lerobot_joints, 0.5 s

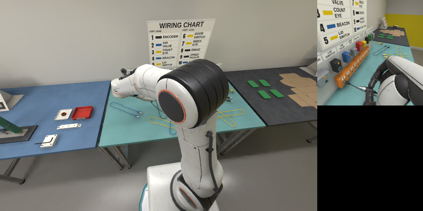R joints -33 14 112 -76 73 141, 626 140 1031, 53 4 -85, 8 -100 0, 0, tips 25 51 154, 26 80 157, 9 64 89, -14 61 80, -31 59 72. Torso joints 530. Base. Head -8 49. Camera 19 147 1594, 65 -9 -75, -14 -99 0
{"j1.pos": -33.0, "j2.pos": 14.2, "j3.pos": 112.1, "j4.pos": -76.3, "j5.pos": 73.3, "j6.pos": 140.6, "grip.pos": 0, "thumb_x.pos": 24.7, "thumb_y.pos": 50.7, "thumb_z.pos": 154.2, "index_x.pos": 26.0, "index_y.pos": 79.6, "index_z.pos": 156.7, "middle_x.pos": 9.2, "middle_y.pos": 63.7, "middle_z.pos": 89.1, "ring_x.pos": -14.4, "ring_y.pos": 60.9, "ring_z.pos": 79.7, "little_x.pos": -31.2, "little_y.pos": 59.5, "little_z.pos": 72.4, "t1.pos": 530.0, "forward.pos": 0.0, "left.pos": 0.0, "turn_left.pos": 0.0, "pan.pos": -7.8, "tilt.pos": 48.6}

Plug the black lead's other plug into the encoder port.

{"j1.pos": -41.8, "j2.pos": 22.5, "j3.pos": 100.1, "j4.pos": -75.0, "j5.pos": 82.6, "j6.pos": 138.5, "grip.pos": 0, "thumb_x.pos": 25.6, "thumb_y.pos": 56.1, "thumb_z.pos": 152.1, "index_x.pos": 26.9, "index_y.pos": 74.4, "index_z.pos": 154.2, "middle_x.pos": 9.2, "middle_y.pos": 64.2, "middle_z.pos": 89.9, "ring_x.pos": -14.6, "ring_y.pos": 61.2, "ring_z.pos": 79.3, "little_x.pos": -30.6, "little_y.pos": 59.5, "little_z.pos": 72.4, "t1.pos": 530.0, "forward.pos": -0.1, "left.pos": 0.0, "turn_left.pos": 0.0, "pan.pos": -7.6, "tilt.pos": 48.6}
